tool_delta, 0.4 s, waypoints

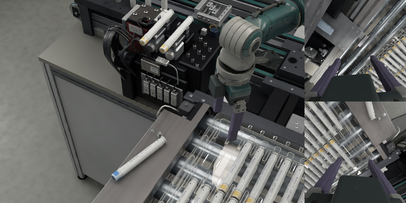R 133 704 556, -2 100 -1, -27 0 96, 70. L 201 626 32, 0 100 0, -23 0 97, 80. Camera 793, -2 75 66, 100 3 0

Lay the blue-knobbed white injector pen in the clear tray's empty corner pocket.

R659517528506522453472 L500500500
